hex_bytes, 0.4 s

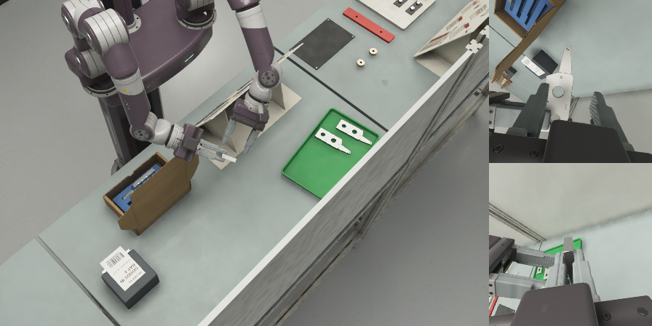R -16 1268 737, 92 36 -17, -34 49 -80, 12. L 24 1289 787, -38 78 -49, 92 32 -20, 56. Base. Camera 1578, 3 87 49, 100 -4 0

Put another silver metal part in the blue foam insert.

81E8AF4F76BB6F2ADDFFF9B59FC7507E2979B22669800800800
